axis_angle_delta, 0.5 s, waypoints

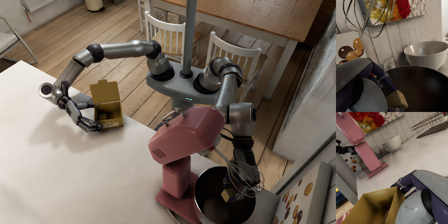R 599 -208 47, -49 75 -43, 84 55 0, 106, tips 17 -14 135, 28 116 137, 5 105 138, -17 105 134. L 769 419 162, 43 -14 -89, -69 -68 -23, 7, tips 16 -29 137, 24 -72 138, 6 -32 78, -11 -28 70. Camera 1096 345 902, -58 -25 -78, -39 92 0

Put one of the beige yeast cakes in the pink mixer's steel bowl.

right position: 0.0 0.0 0.0; rotation: -0.59 0.81 0.02 0.2; gripper: 9.2; thumb: 0.0 1.0 0.3; index: 0.0 -0.4 0.1; middle: 0.0 -0.5 0.0; ring: 0.0 -0.1 0.0
left position: 1.2 0.4 -4.7; rotation: 0.82 0.38 -0.42 20.7; gripper: 0.0; thumb: 0.2 -1.1 -0.2; index: -0.1 1.1 -0.3; middle: 0.0 0.0 0.0; ring: 0.0 0.0 0.0
